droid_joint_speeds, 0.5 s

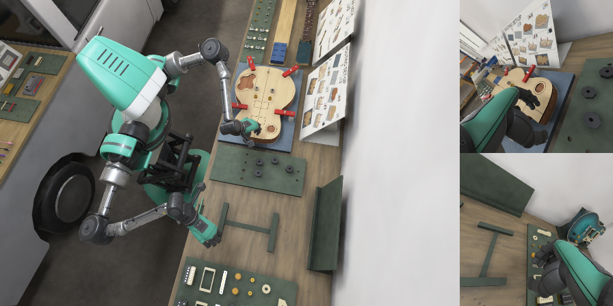R joints 114 92 -85 119 71 -86 51, 453 -416 207, 0 0 -100, 91 -42 0, 28, tips 15 25 124, 21 68 125, 4 69 125, -12 69 122, -27 71 109. L joints 124 15 -114 96 86 -96 131, 509 58 113, -1 1 -100, -56 -83 -1, 50, tips 14 -14 125, 23 -79 126, 7 -79 125, -10 -40 66, -21 -40 59. Torso joints 232. Base. Camera 649 -575 1303, -17 40 -90, 97 23 -8

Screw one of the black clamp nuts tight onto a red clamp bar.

[0.00, 0.00, 0.00, 0.00, 0.00, 0.00, 0.00, 0.71, 0.000, 0.000, 0.000, 0.000, 0.000, 0.000, 0.000, 0.000, 0.000, 0.000, 0.000, 0.000, 0.000, 0.000, 0.000, -0.26, -0.37, 0.05, -0.55, -0.24, 0.26, -0.49, 0.48, 0.000, 0.000, 0.000, 0.000, 0.000, 0.000, 0.000, 0.000, 0.000, 0.000, 0.000, 0.000, 0.000, 0.000, 0.000, 0.001, 0.000, 0.000, 0.000]
